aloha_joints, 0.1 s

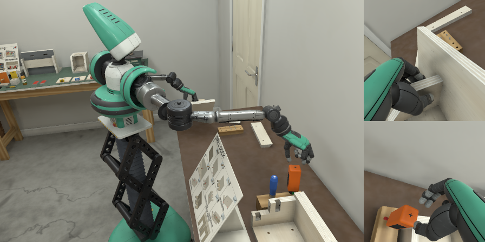R joints 107 99 -107 64 -108 54 -157, 327 -803 268, -3 -3 -100, 61 -79 1, 35, tips 14 22 124, 23 72 126, 7 72 125, -10 40 66, -22 39 60. L joints 44 46 -61 110 51 -55 32, 455 62 149, -9 -18 -98, -88 48 -1, 12, tips 16 -34 123, 18 -62 125, 3 -60 125, -12 -58 121, -27 -57 109. Torso joints 398. Base. Camera -518 -1338 971, 47 74 -48, 82 -57 -8
[0.773, 0.804, -1.060, 1.914, 0.891, -0.963, 0.557, 0.13, 0.016, -0.034, 0.123, 0.018, -0.062, 0.125, 0.003, -0.060, 0.125, -0.012, -0.058, 0.121, -0.027, -0.057, 0.109, 1.874, 1.722, -1.861, 1.119, -1.887, 0.945, -2.745, 0.36, 0.014, 0.022, 0.124, 0.023, 0.072, 0.126, 0.007, 0.072, 0.125, -0.010, 0.040, 0.066, -0.022, 0.039, 0.060, 0.398, 0.000, 0.000, 0.000]

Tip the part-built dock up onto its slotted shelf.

[0.754, 0.768, -1.064, 1.941, 0.878, -0.958, 0.590, 0.00, 0.017, -0.072, 0.102, 0.020, -0.038, 0.115, 0.005, -0.049, 0.119, -0.012, -0.055, 0.120, -0.027, -0.057, 0.109, 1.875, 1.724, -1.862, 1.118, -1.885, 0.943, -2.747, 0.36, 0.015, 0.021, 0.124, 0.023, 0.072, 0.126, 0.007, 0.072, 0.125, -0.010, 0.040, 0.067, -0.021, 0.039, 0.059, 0.398, 0.000, 0.000, 0.000]
